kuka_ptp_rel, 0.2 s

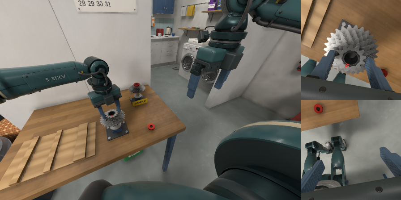R joints 0 113 35 125 -51 102 -133, 279 -309 299, 0 0 -100, 0 -100 0, 110. L joints 103 9 -99 79 -76 86 83, 480 -13 139, 0 0 -100, 26 -97 0, 60. Torso joints 327. Base. Camera 107 -37 467, 71 -33 -62, -42 -91 0

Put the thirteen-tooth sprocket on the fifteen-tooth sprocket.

L: GRIP(75.1)
